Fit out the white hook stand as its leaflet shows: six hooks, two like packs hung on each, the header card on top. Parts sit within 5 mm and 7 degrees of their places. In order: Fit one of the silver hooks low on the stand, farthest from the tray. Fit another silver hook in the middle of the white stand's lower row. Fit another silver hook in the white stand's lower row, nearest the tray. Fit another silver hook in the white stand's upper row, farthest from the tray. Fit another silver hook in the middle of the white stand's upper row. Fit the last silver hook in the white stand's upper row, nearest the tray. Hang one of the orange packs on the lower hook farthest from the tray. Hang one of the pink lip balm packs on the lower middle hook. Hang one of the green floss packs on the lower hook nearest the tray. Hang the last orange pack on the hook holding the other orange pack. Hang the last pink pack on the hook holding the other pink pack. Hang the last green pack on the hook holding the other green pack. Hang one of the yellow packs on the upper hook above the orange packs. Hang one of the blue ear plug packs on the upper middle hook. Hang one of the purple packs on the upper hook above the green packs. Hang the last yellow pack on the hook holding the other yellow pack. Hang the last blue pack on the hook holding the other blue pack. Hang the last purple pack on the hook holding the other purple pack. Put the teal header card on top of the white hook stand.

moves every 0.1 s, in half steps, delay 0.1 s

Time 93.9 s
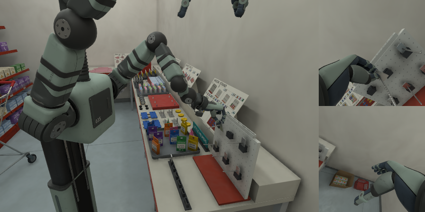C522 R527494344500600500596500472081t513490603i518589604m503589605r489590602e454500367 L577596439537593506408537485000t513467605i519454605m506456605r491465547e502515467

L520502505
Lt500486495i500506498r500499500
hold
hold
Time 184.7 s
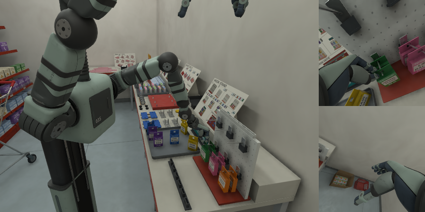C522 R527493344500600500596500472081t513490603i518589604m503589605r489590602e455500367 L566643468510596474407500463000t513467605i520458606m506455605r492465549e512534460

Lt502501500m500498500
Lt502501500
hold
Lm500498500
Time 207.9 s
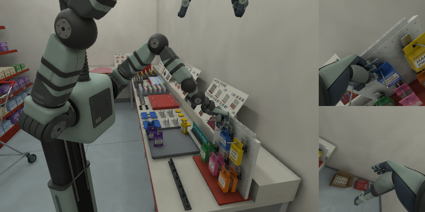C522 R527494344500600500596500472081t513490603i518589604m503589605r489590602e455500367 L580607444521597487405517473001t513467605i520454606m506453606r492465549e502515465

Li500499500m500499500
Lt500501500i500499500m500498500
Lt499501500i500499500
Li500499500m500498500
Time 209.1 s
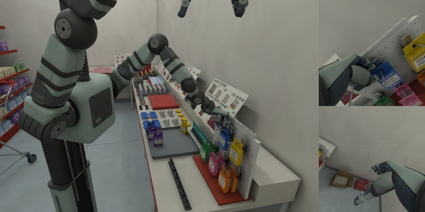C522 R527494344500600500596500472081t513490603i518589604m503589605r489590602e455500367 L580606444522597487405517473009t513472604i519450604m505449605r492467554e501514465

L491460499i501497501r500500501
L463462497
L430470497i500501500
L407480502i500501500
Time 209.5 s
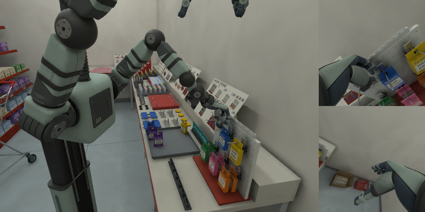C522 R527494344500600500596500472081t513490603i518589604m503589605r489590602e455500367 L575599443522597487405517473013t513473604i520447605m505448605r492466556e494507467

L395492511500504500500
L394508529499514502500
L405522545499524502500
L429534559499536502500
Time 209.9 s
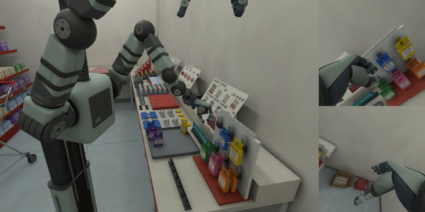C522 R527493343500600500596500472081t513490603i518589604m503589605r489590602e455500367 L553599447521597485404517480013t513473604i520448605m505448605r492467556e485500474

L450542566498546503500
L462546570498548503500
L465544572497548501500e494564672
L459542571498548499500e472568645
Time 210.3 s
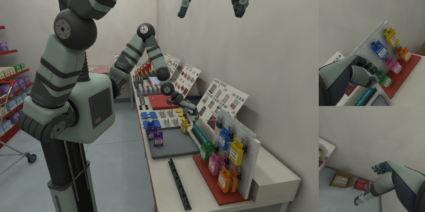C522 R527494344500600500596500472081t513490603i518589604m503589605r489590602e455500367 L543608461513597479402515511013t513473604i520448605m505448605r492467556e486509509

L442542566500550500500e463556608
L432544562499554502500e474536561
L435546569498556499500e498520524
L442548577498556499500e521520503
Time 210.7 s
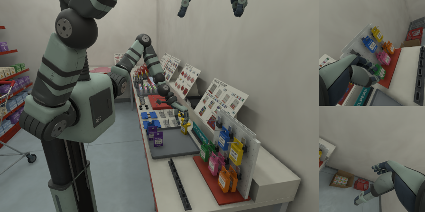C522 R527493344500600500596500472081t513490603i518589604m503589605r489590602e455500367 L530618476503597475413515546013t513473604i520448605m505448605r492467556e481517525

L444550581500556500500e541526493
L445550584501556503500e552536490
L442548582499556502500e545546503
L442546577499556502500
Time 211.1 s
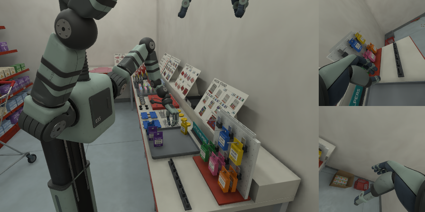C522 R527494344500600500596500472081t513490603i518589604m503589605r489590602e455500367 L518629493492597476439514578013t513473604i520448605m505448605r492467556e489525524

L446544570499552502500
L455542557502544501500
L471540534502534501500
L488534514502522501500
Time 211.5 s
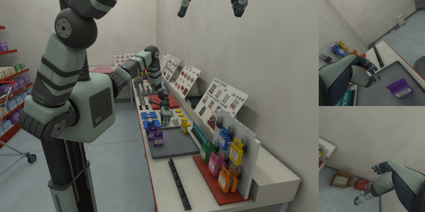C522 R527493344500600500596500472081t513490603i518589604m503589605r489590602e455500367 L508639508483597480470514594013t513473604i520448605m505448605r492467556e493535528

hold
L498504499500502500500
L497498498
hold
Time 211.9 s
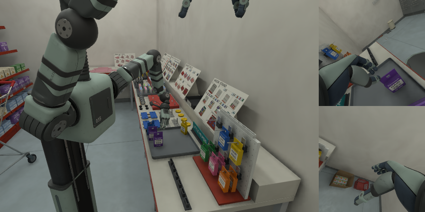C522 R527494344500600500596500472081t513490603i518589604m503589605r489590602e455500367 L507642509481596481476514596013t513473604i520448605m505448605r492467556e494538529

hold
L497518498t500501500i500499500m500499500
L496538495t500503500i500497500m500497500
L497544498
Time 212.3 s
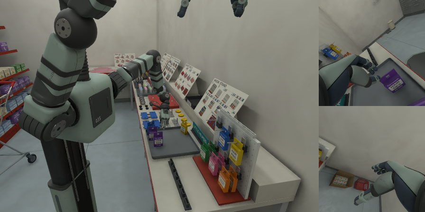C522 R527494344500600500596500472081t513490603i518589604m503589605r489590602e455500367 L507645508481596481476514596014t513474604i520448605m505448605r492467556e495541530

L498536499
L497520501
hold
L497498498
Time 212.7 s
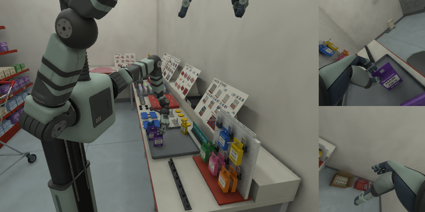C522 R527494344500600500596500472081t513490603i518589604m503589605r489590602e455500367 L507652509481596481476514596018t513476604i520445605m505445605r492467556e495546531

hold
hold
hold
Lt500497500i500504500m500503500
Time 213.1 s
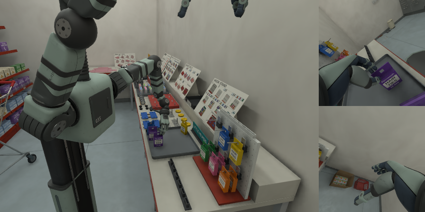C522 R527494344500600500596500472081t513490603i518589604m503589605r489590602e455500367 L507651508481596481476514596018t513476604i520445605m505445605r492467556e495546531

Lt500495500i500505500m500504500
Li500506500m500504500
Lt500496500i500506500m500505500
Lt500496500i500506500m500505500
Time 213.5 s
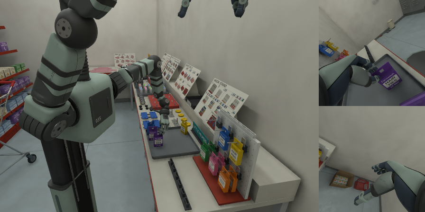C522 R527494344500600500596500472081t513490603i518589604m503589605r489590602e455500367 L507651508481596481476514596008t513471604i520452606m505450605r492467556e495546531

Lt500496500i500506500m500505500
Lt500496500i500505499m500505500
Lt500496500m500505500
Lt500498499i499503499m500501499
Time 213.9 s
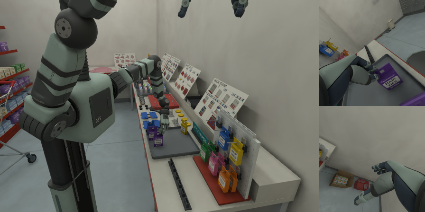C522 R527494344500600500596500472081t513490603i518589604m503589605r489590602e455500367 L507651508481596481476514596000t513468605i521457605m505456606r492467556e495546531

Lt501492497i498504499m500502498r500500498
Lt501487495i498507498m499504497
Lt501486495i498508497m499506497r500500497
Li498508497
L497486498t502489496i498507497r500500498
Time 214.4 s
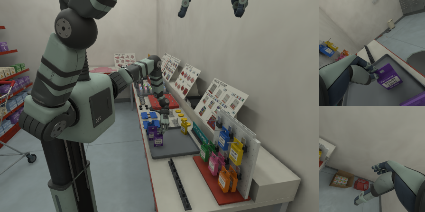C522 R527494344500600500596500472081t513490603i518589604m503589605r489590602e455500367 L507651508481596481476514596000t512467604i520458606m505456605r492466553e495546531

L497466498t502491497i498505498m500504498r500500498
L499442497t502492497r500500498
L498420499i498504499m500503499r500500498
L497406498t501493498r500500498
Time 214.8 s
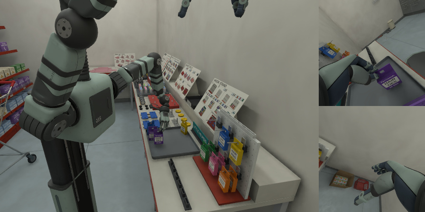C522 R527494344500600500596500472081t513490603i518589604m503589605r489590602e455500367 L507643508481596481476514596000t513467604i520458606m505456605r492466551e494536528

L497400498r500499498
L508408491500490500500t501494498e466430478
L526430475501470503500i500503499m500502499r500499499e461444487
L540448467501454503500i500502499r500499500e473458482
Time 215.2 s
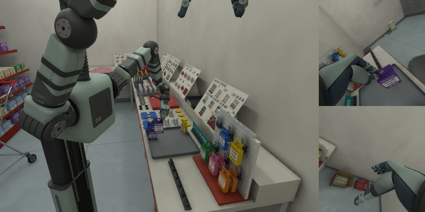C522 R527494344500600500596500472081t513490603i518589604m503589605r489590602e455500367 L509623507483597481471514595000t512468604i519459605m505456605r492466549e488520522

L545458461499448502500e495466469
L549464459499446502500e509468457
L547466458502446501500e505468455
L547468458502446501500e502466448
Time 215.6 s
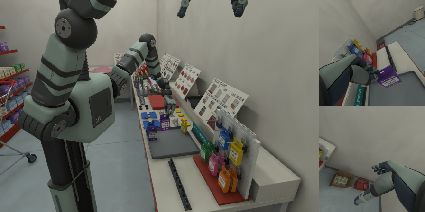C522 R527494344500600500596500472081t513490603i518589604m503589605r489590602e455500367 L519615499489596475437513576000t512468604i520459605m505456605r492465549e487513514

L545468459500446500500e508470438
L547472458500446500500
L551476455499446502500
L556480451499448502500
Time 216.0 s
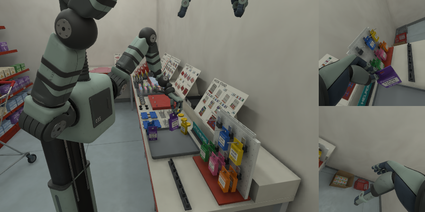C522 R527493344500600500596500472081t513490603i518589604m503589605r489590602e455500367 L531608490499596474412512546000t512468604i520459605m505456605r492465549e488506500

L559486449502448501500i500500501
L563490446502450501500
L564492445500452500500
L560492447499452502500i499503499
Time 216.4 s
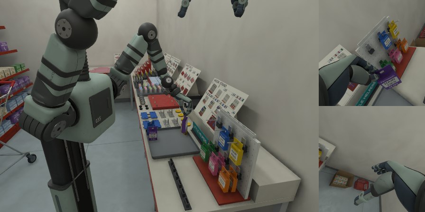C522 R527494344500600500596500472081t513490603i518589604m503589605r489590602e455500367 L545606479508596475401511510000t512467604i520457606m505456605r492465549e490503477

L557492450499454502500e496512375
L551492455500460500500e491516396
L537494468501470498500e492516429
L523496481501480498500e494510462
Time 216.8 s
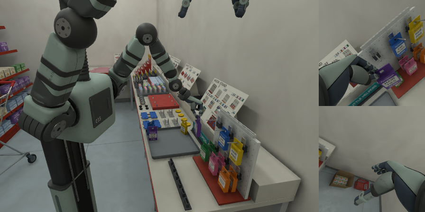C522 R527494343500600500596500472081t513490603i518589604m503589605r489590602e454500368 L557604469515596478403510480000t513467604i520457606m505456605r492465549e488506456

L508498493e498506487
L502498501e502504497
hold
hold
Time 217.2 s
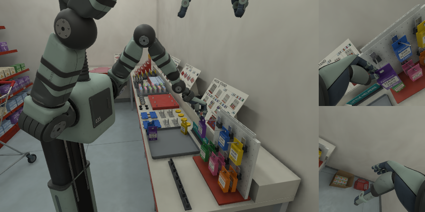C522 R527494344500600500596500472081t513490603i518589604m503589605r489590602e454500368 L560604467516596479404511474000t513467604i520457606m505456605r492465549e488506454

hold
hold
L495500501
hold
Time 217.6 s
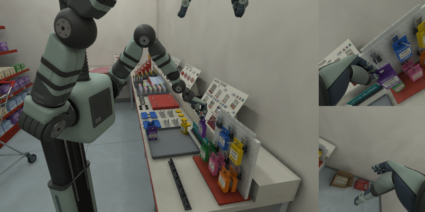C522 R527494344500600500596500472081t513490603i518589604m503589605r489590602e454500368 L560604467517596479404511474000t513467604i520457606m505456605r492465549e488506454

hold
hold
L502498501499498495500
L506500501500494488500e508506502
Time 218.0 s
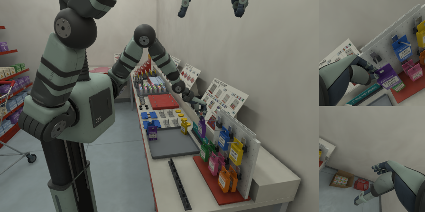C522 R527494344500600500596500472081t513490603i518589604m503589605r489590602e454500368 L559604467517596479404511474000t513467604i520457606m505456605r492465549e488506454

L512502503502494485500
L520502505502496485500e518512505
L531502506499498490500
L541504510
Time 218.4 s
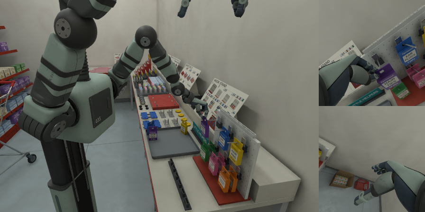C522 R527494344500600500596500472081t513490603i518589604m503589605r489590602e455500367 L564605468527594480407521471000t513467604i520457606m505455605r492465549e491508456

L547506511
L545504510
L531504506
L517506503
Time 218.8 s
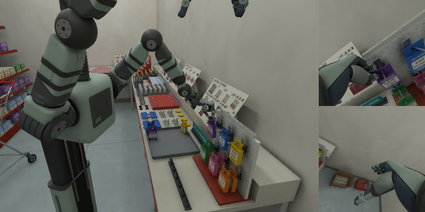C522 R527494344500600500596500472081t513490603i518589604m503589605r489590602e455500367 L574606470528594480407521470000t513467604i520457606m505455605r492465549e496512459

L506504501
hold
hold
Lt502494498m500503498
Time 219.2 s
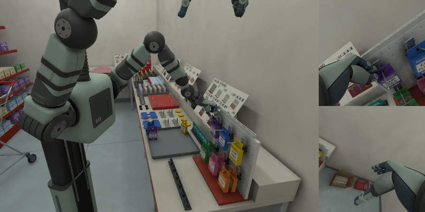C522 R527493344500600500596500472081t513490603i518589604m503589605r489590602e455500368 L575607470528594480407521470000t513467604i520457606m505455605r492465549e498513459

Lt501502500i500499500m500499500
Lt501501499
Lt501501499i500499500
Lt502501499i500499500m500499500
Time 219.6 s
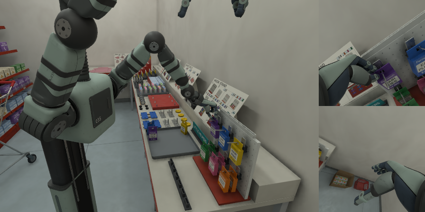C522 R527494344500600500596500472081t513490603i518589604m503589605r489590602e455500368 L575607470528594480407521470001t513469604i520456606m505454605r492465549e498513459

Lt501503500i500499500m500499500
Lt499505501i500499500m500499500
Lt498505501i500499500m500498500
Li500499500
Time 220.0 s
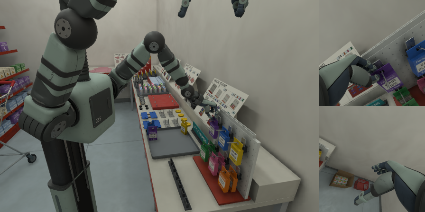C522 R527494344500600500596500472081t513490603i518589604m503589605r489590602e455500368 L575607470528594480407521470006t514472604i520455606m505453605r492465549e498513459

Lt499502500i500499500
Lt499502500i500499500m500498500
Li500499500
Li500499500
Li500499500m499498500
L497496501t500497500i500495499m500498500r500502506
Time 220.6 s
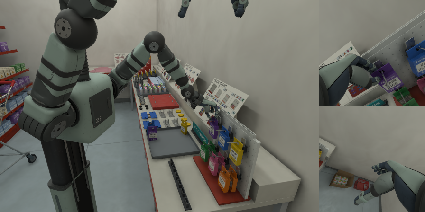C522 R527494344500600500596500472081t513490603i518589604m503589605r489590602e455500368 L575607470528594480407521470012t512476604i520453606m505450605r492465549e498513459

L498490499
L498480499i500496500m501499500r500500505
L496468500r500500502
L489460498r500500501
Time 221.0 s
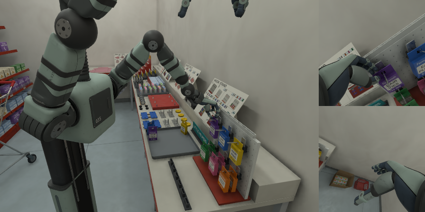C522 R527494344500600500596500472081t513490603i518589604m503589605r489590602e455500368 L575603470528594480407521470012t512473604i520449605m505449605r492466555e495510459

L463462497
L433470496
L408480500
L397492510
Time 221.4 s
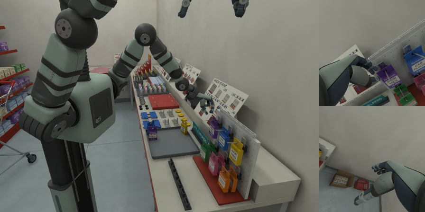C522 R527494344500600500596500472081t513490603i518589604m503589605r489590602e455500368 L563597470528594480407521470012t512473604i520448605m505448605r492466555e485503458

L415510536500498500500
L439526562
L463542580501498503500
L479550592501496503500
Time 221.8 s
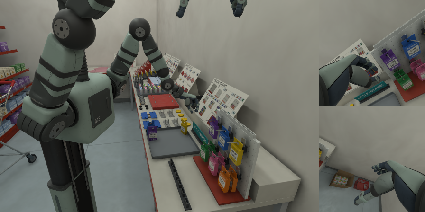C522 R527494343500600500596500472081t513490603i518589604m503589605r489590602e455500367 L549602481528594481407521469012t512473604i520448605m505448605r492466555e485501470

L486552596499496502500
L488552597499496502500e539540617
L491550596501496503500
L495548594501494503500
